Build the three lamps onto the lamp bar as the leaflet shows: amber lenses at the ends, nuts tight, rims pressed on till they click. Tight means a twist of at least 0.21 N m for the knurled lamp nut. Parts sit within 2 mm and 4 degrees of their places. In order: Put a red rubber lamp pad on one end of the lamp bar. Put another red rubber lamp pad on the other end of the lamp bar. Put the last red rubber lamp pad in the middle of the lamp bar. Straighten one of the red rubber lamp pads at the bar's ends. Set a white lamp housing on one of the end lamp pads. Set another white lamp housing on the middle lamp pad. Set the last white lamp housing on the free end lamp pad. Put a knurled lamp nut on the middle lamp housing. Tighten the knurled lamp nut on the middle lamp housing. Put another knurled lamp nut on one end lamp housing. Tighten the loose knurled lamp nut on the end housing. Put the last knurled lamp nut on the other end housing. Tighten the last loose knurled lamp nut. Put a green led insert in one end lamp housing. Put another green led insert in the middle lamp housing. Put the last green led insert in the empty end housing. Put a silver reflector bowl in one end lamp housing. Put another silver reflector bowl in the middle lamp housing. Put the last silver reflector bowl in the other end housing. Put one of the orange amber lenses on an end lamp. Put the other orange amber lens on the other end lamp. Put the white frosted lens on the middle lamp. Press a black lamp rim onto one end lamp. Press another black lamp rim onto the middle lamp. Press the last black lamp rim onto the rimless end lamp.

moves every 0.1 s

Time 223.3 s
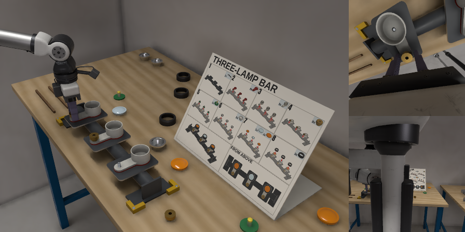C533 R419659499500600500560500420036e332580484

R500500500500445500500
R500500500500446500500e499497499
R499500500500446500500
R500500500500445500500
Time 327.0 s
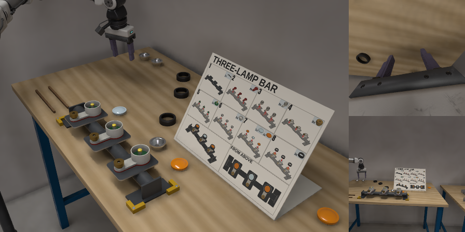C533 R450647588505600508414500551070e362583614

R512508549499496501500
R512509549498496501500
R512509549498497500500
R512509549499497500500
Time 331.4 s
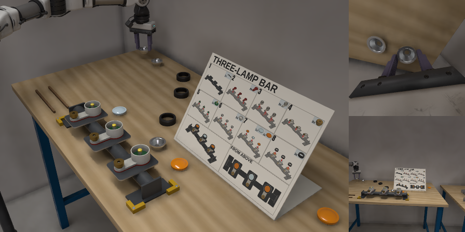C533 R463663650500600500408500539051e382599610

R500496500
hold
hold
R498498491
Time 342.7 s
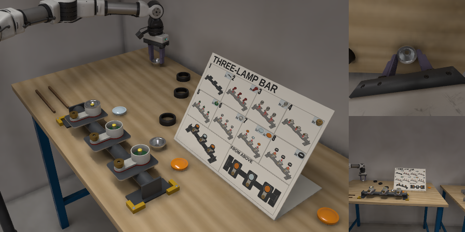C533 R478672634500600500422500562051e394603603

R500490500
R500480500
R500476500
R500479499
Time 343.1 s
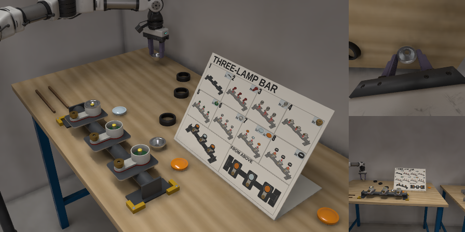C533 R478664634500600500422500562051e393599604

R500487499
hold
hold
hold
R499498490
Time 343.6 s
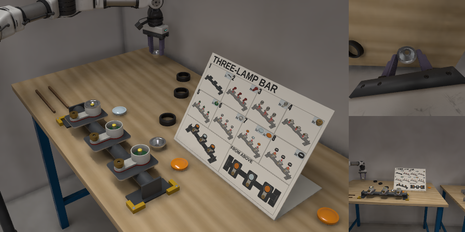C533 R478662634500600500422500562051e393598604

R497496479
R494494468
R492492459
R492491452
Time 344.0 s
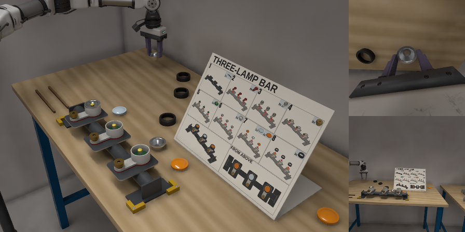C533 R476660621500600501422500562051e387595607

R492490448
R491489447
R491488447
R491488447
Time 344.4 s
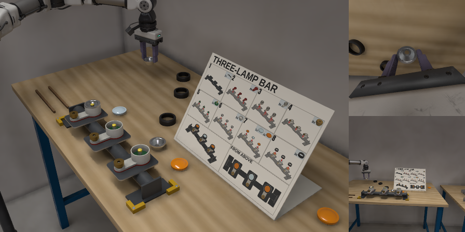C533 R473655598500600501422500562051e383591609

R492488447
R492488447
R491488447
R491488447
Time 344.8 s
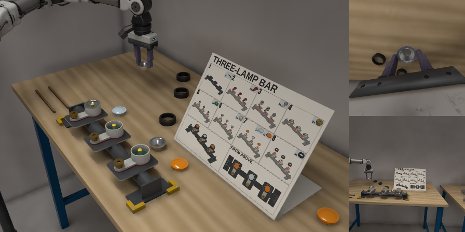C533 R470650575501600501422500562051e385586607

R492488448
R492488448e517496490
R491488447e519495488
R491489447
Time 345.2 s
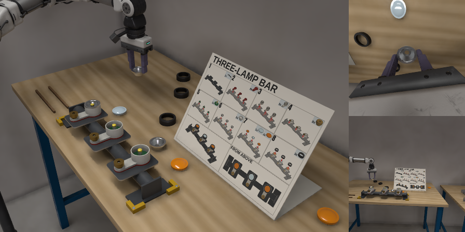C533 R466645552501600501422500562051e392583603

R492489448
R492489448
R491490448
R491491448
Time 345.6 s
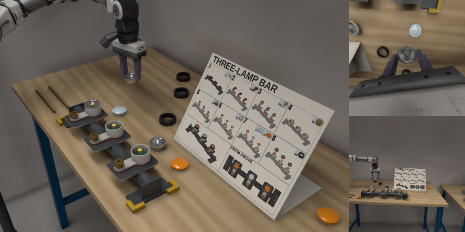C533 R463640529501600501422500562051e402579596

R491492447
R492493447
R492494447500500501500
R491496447
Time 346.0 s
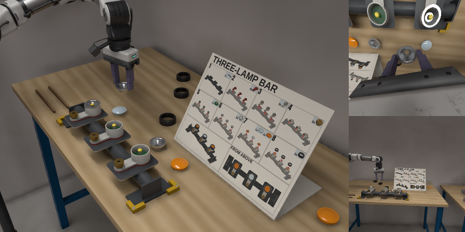C533 R460637506500600501422500562051e413576583

R491500447
R493505451
R493510456
R495516467
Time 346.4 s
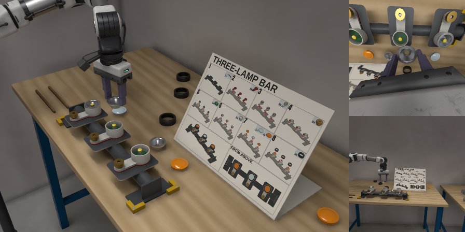C533 R456639484500600501422499562051e424576568

R497520479
R498519490
R499515497
R499509500
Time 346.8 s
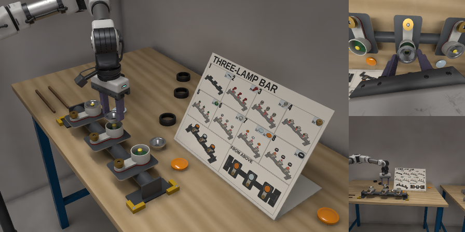C533 R456647478500600500422500562051e427580564

R500503500
hold
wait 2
R500501500
hold
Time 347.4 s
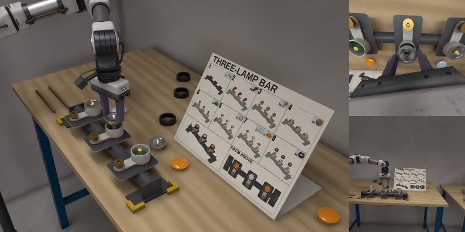C533 R456647478500600500422500562051e427580564

R500502500
R500504500
R500506500
R500508500
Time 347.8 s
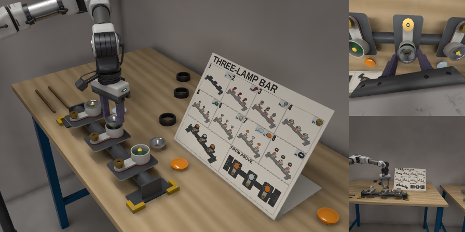C533 R456649478500600500422500562051e427581564

R499510500
R499510500
R500508500
R501506500
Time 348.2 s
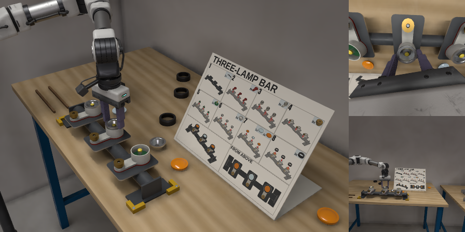C533 R455653478500600501422500562051e428583563

hold
R500501500
hold
hold
R500500500500500500514
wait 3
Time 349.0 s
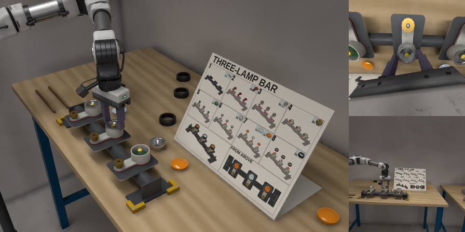C533 R455654478500600501422500562051e428583563

hold
hold
hold
hold
R502493500
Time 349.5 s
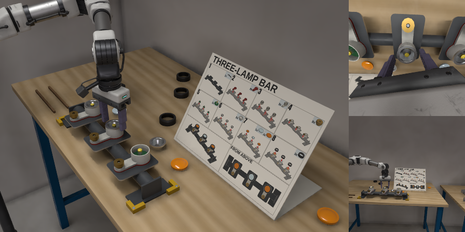C533 R455654478500600501422500562065e428583563

R505485500500500500505
R513483501
R522486501
R531494502
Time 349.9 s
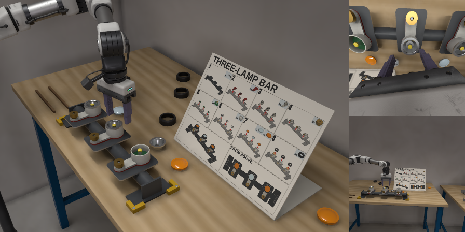C533 R461648479500600500422500562070e428581562

R537502502
R540512503
R540521503
R535526502499500499500
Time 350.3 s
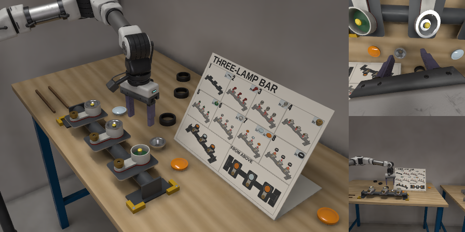C533 R478652480499600501422499562070e431585557

R528528502
R520527501
R513524501
R506518500
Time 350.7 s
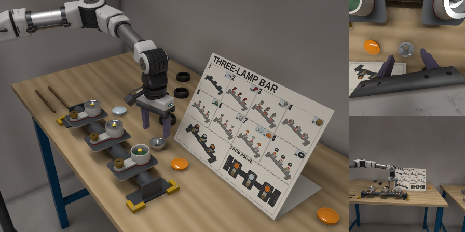C533 R487663481500600500422500562070e433592553

R502513500
R501507500
hold
R500500500
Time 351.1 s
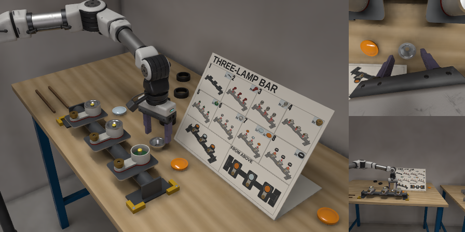C533 R488667481500600500422500562070e433594552

hold
hold
R499506500
R499512500
R499514499
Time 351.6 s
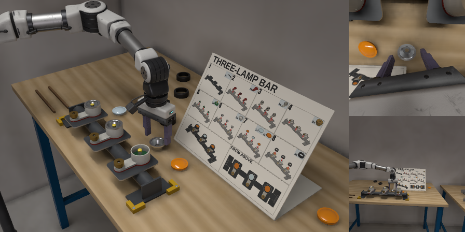C533 R487669481500600500422500562070e433596552

R499510499
R499505500
R500502500
hold
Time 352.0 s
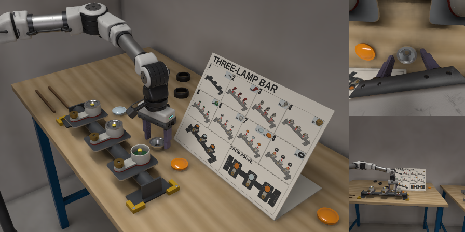C533 R487672481500600500422500562070e433597552

R500500500500500500460
R500500500500500500460
R500500500500500500460
hold
R500500500500500500460
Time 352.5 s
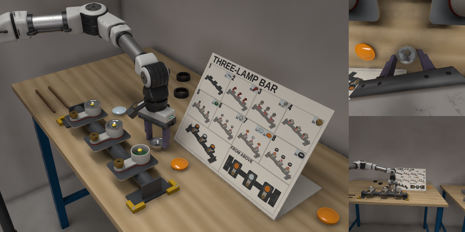C533 R487672481500600500422500562051e433597552

R500500500500500500460
R500500500500500500490
R500500500500500500490
R500500500500500500490
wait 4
R500490500
R500480500
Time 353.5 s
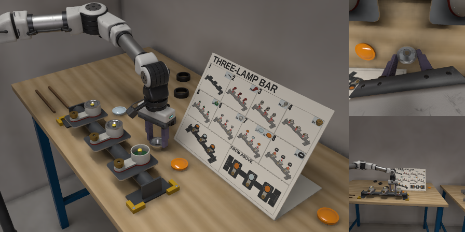C533 R487671481500600500422500562050e433596552

R500476500
R500478500
R500487501
hold
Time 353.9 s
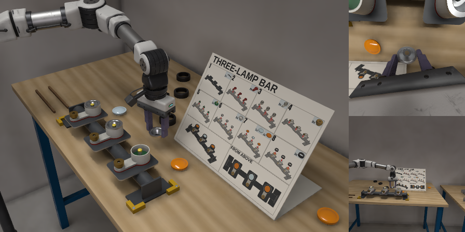C533 R487662481500600500422500562050e433592553

hold
hold
R499494494
R497486488
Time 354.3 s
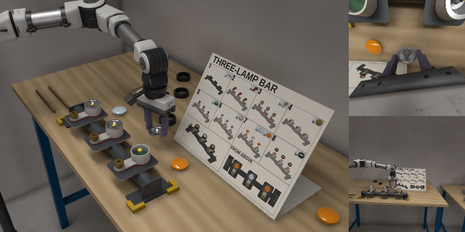C533 R487660479500600500422500562050e433591552

R494479483
R493474478
R492470472
R490469468
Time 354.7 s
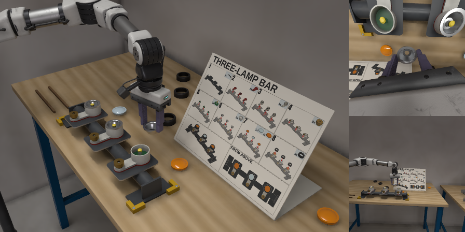C533 R484649469500600500422500562050e434586546

R489472467
R490477466
R491487468
R491498471
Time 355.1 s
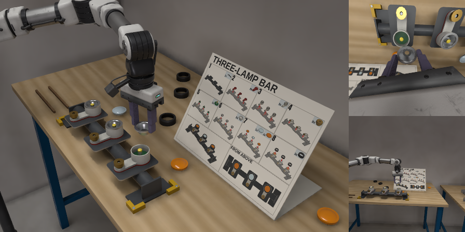C533 R479641454500600500422500562050e435582535

R493508477
R495514483
R497515491
R499513497500500500500
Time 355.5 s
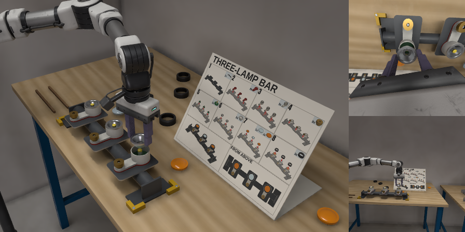C533 R478646448500600500422500562050e436584529

hold
R500502500
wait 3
R499501500
R498502500
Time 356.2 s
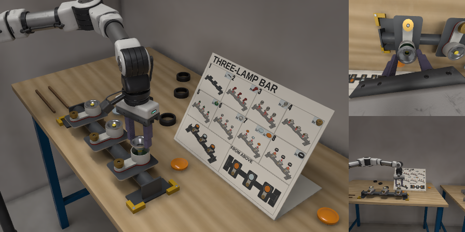C533 R477647448500600500422500562050e436585529

R499503500
R500503500
R500505500
R500507500
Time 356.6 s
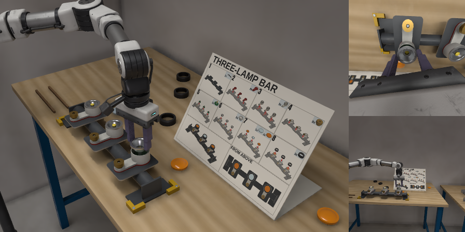C533 R477649448500600500422500562050e436586529

R500507500
R500507500
R500507500
R500507500
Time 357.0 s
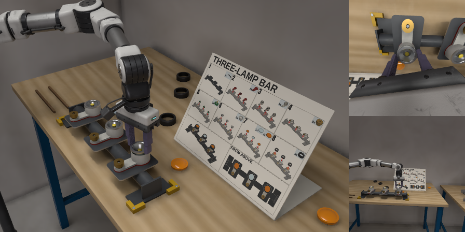C533 R477653448500600500422500562050e436587529

R500506500
R500505500
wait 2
R500501500500500500514
hold
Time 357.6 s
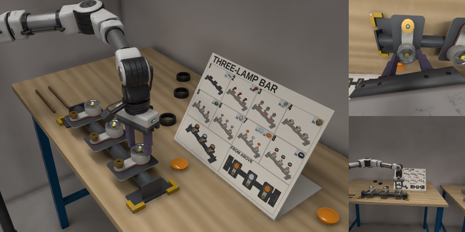C533 R477654448500600500422500562050e436588529

hold
hold
hold
hold
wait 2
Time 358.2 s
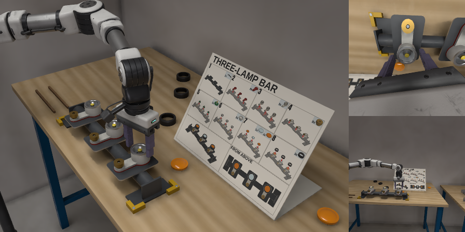C533 R477654448500600500422500562064e436588529

R501493501502499499500
R502485503504498497506
R505481509506496496500
R509481516507493495500
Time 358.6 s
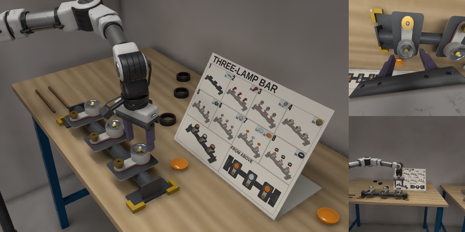C533 R478649450504600505420500559064e436584528

R511485520507491495500
R512489521507490496500
R510492518506492497500
R508495514505494497500
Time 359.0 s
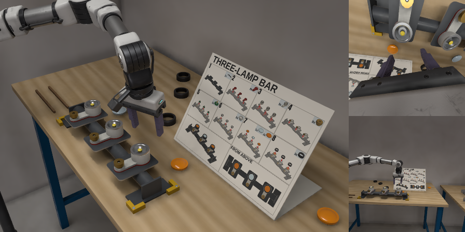C533 R483643458508598516412500548070e435579529

R504498508
hold
R500500500
hold
hold
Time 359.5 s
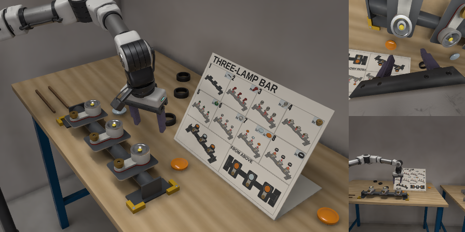C533 R484643460510598518411500546070e435578529

B500498500
B501495500
B502491500
B503488500
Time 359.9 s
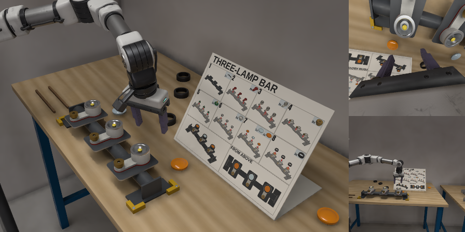C533 R486643459510598518411500546070e436578527

B503484500
B503481500
B504478500
B505475500
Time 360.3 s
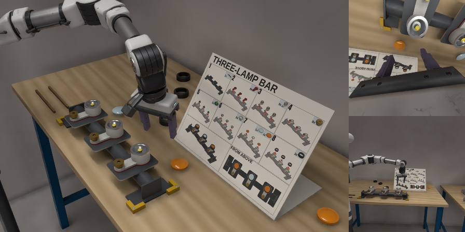C533 R492643453510598518411500546070e442578522

B505472500
B506469500
B506467500
B507465500
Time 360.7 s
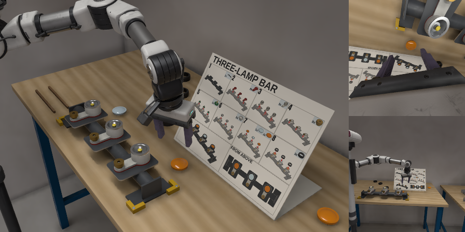C533 R503643443510598518411500546070e452578513

B507463500
B507461500
B508459499
B508457499
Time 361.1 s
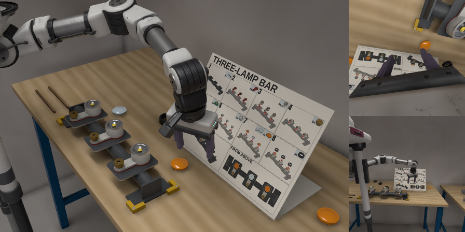C533 R516643431510598518411500546070e465578501

B508456500
B508456500
B509456500
B509455500
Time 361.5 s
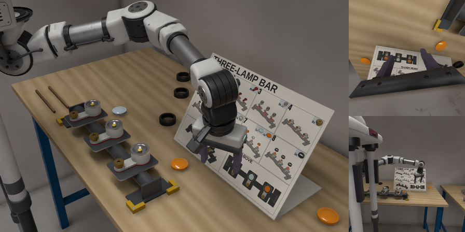C533 R530643418510598518411500546070e480578488

B509455500
B508456500
B508457500
B508457500
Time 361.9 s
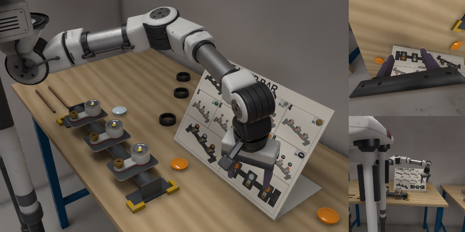C533 R545643405510598518411500546070e494578475

B508458500
B508460500
B507462500
B507463500
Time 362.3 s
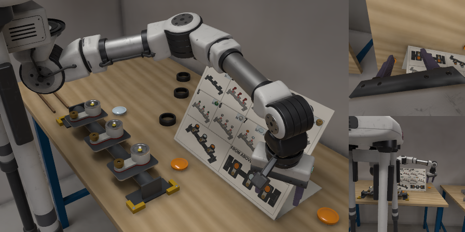C533 R558643393509598518411500546070e507578462

B506465500
B506468499
B506471499
B505474500
